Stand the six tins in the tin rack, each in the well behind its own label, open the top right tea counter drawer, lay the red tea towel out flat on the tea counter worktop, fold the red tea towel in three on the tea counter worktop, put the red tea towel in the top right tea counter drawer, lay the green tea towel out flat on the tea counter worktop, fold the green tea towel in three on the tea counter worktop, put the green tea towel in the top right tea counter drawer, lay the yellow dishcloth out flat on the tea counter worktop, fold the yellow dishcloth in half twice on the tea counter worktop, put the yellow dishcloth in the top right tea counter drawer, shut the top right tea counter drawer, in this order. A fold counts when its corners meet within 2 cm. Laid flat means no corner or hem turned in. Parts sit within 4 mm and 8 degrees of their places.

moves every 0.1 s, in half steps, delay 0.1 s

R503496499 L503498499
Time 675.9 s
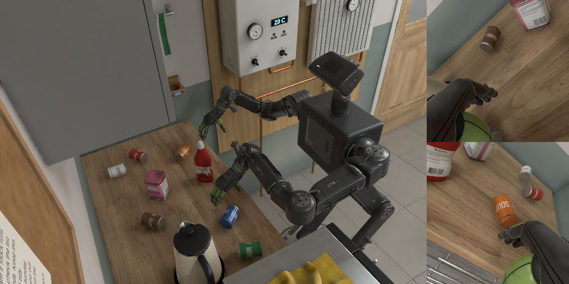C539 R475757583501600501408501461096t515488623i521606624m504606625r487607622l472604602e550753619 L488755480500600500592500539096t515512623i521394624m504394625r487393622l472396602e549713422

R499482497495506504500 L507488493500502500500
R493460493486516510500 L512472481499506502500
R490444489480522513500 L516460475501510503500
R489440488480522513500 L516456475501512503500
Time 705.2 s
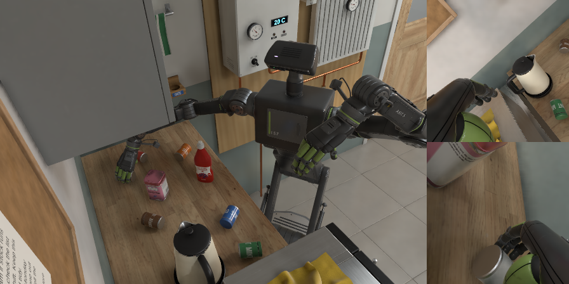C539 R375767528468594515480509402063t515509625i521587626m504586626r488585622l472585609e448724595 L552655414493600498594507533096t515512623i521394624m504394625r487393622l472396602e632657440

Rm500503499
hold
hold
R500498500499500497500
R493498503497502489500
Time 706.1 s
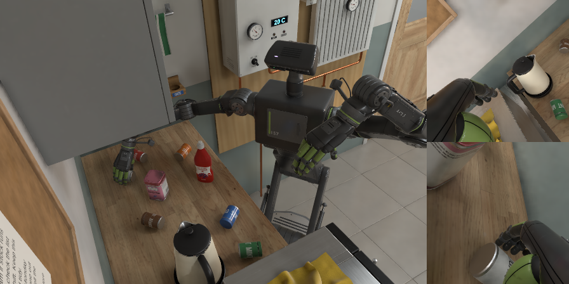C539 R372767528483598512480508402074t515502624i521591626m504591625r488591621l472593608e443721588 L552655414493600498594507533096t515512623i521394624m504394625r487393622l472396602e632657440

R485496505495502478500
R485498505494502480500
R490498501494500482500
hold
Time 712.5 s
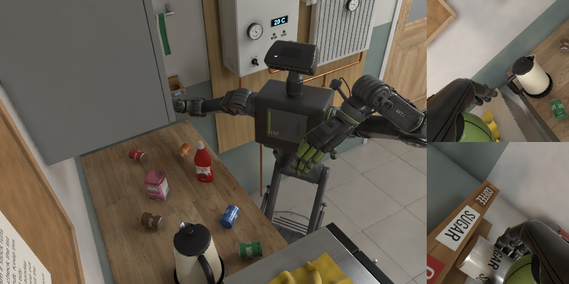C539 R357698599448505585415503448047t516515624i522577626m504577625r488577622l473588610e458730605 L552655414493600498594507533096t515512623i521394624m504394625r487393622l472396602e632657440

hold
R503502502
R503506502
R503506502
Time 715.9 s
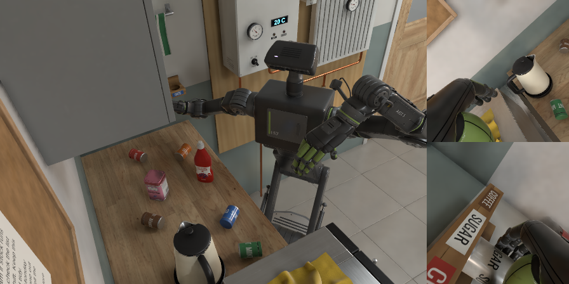C539 R358701599448504585415503448047t516515624i520577625m504577625r488576621l473588610e459732605 L552655414493600498594507533096t515512623i521394624m504394625r487393622l472396602e632657440

hold
R502500504
R502498504
R502496501
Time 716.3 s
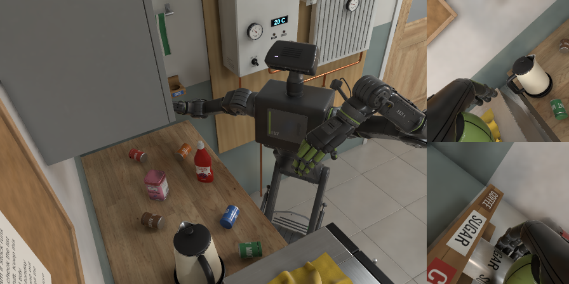C539 R358701599448504585415503448047t515515624i520577625m504577625r488576621l473588610e459732605 L552655414493600498594507533096t515512623i521394624m504394625r487393622l472396602e632657440

hold
R503498499
hold
R504500500
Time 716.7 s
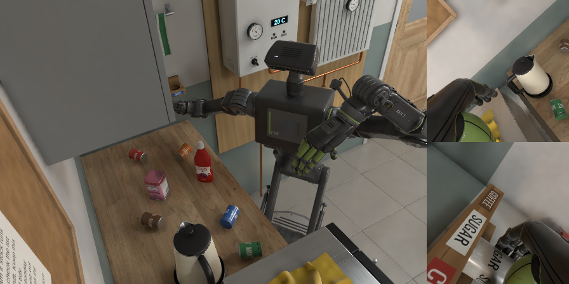C539 R358701599448504585415503448047t515515624i520577625m504577625r488576621l473588610e459732605 L552655414493600498594507533096t515512623i521394624m504394625r487393622l472396602e632657440

hold
R501498498
R502496501
hold
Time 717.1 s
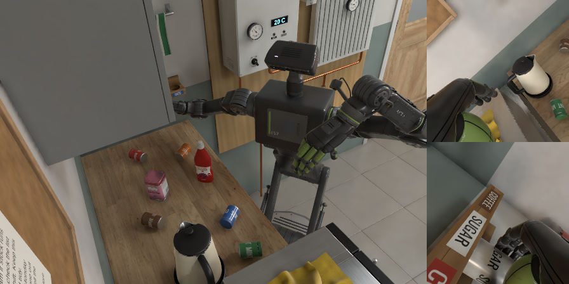C539 R358701599448504586415503448047t515515624i520577625m504577625r488576621l473588610e459732604 L552655414493600498594507533096t515512623i521394624m504394625r487393622l472396602e632657440

R503498502
hold
R504500500
R502500501
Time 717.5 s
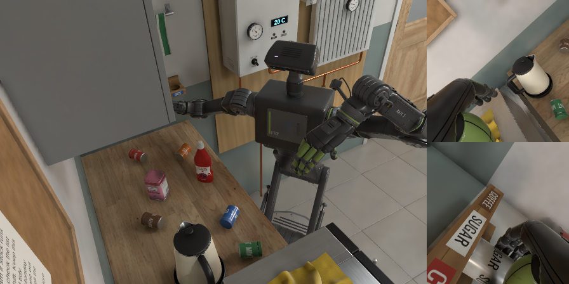C539 R358701599448504585415503448047t515515624i520577625m504577625r488576621l473588610e459732604 L552655414493600498594507533096t515512623i521394624m504394625r487393622l472396602e632657440

R500496500
hold
R502498501
hold
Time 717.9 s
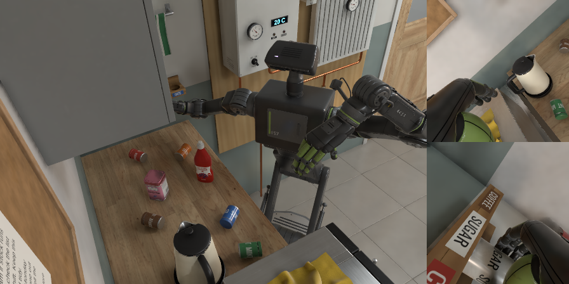C539 R357701599448504586415503448047t515515624i520577625m504577625r488576621l473588610e458732604 L552655414493600498594507533096t515512623i521394624m504394625r487393622l472396602e632657440

R504500500
hold
R499498502
R500496504
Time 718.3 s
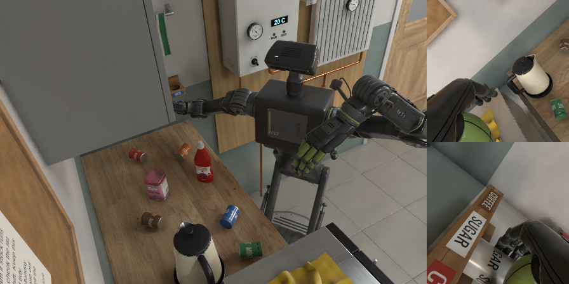C539 R357701599448504585415503448047t515515624i520576625m504577625r488576621l473588610e459732604 L552655414493600498594507533096t515512623i521394624m504394625r487393622l472396602e632657440

hold
R503498502
R504500500
hold
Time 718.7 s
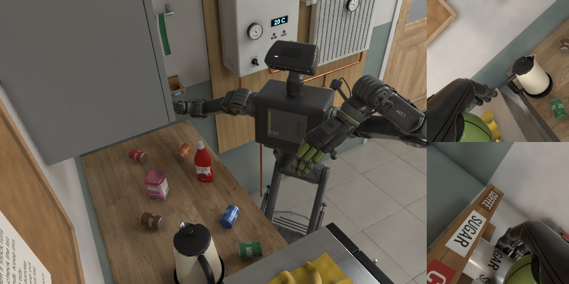C539 R357701599448504585415503448047t515515624i520577625m504577625r488576621l473588610e459732604 L552655414493600498594507533096t515512623i521394624m504394625r487393622l472396602e632657440

R502500501
R500498504
R504496505
hold
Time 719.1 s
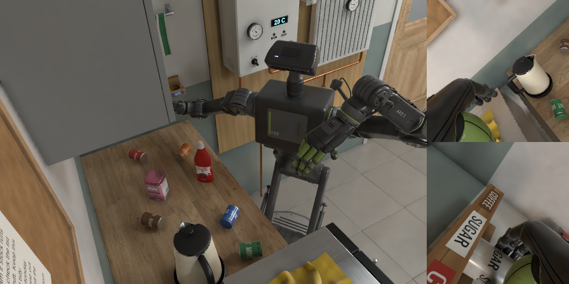C539 R357701599448504585415503448047t515515624i520577625m504577625r488576621l473588610e459732604 L552655414493600498594507533096t515512623i521394624m504394625r487393622l472396602e632657440

R503498502
R503500502
hold
R502500501
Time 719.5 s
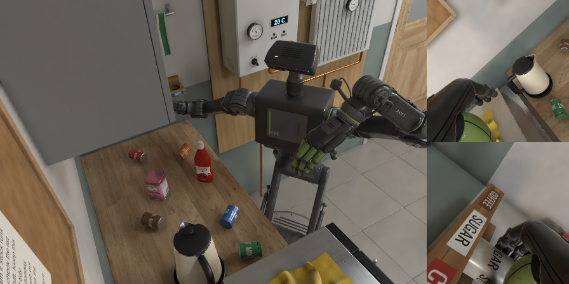C539 R357701599448504585415503448047t515515624i520577625m504577625r488576621l473588610e459732604 L552655414493600498594507533096t515512623i521394624m504394625r487393622l472396602e632657440

R501496506
Ri501482496r500496499
R502498501
hold
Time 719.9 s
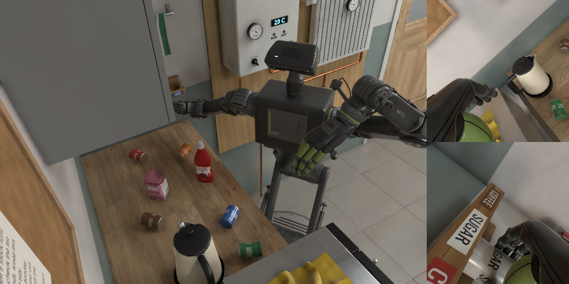C539 R357701599448504585415503448047t515515624i521577625m504577625r488577621l473588610e459732604 L552655414493600498594507533096t515512623i521394624m504394625r487393622l472396602e632657440

R504500500
hold
R502498501
R503496502
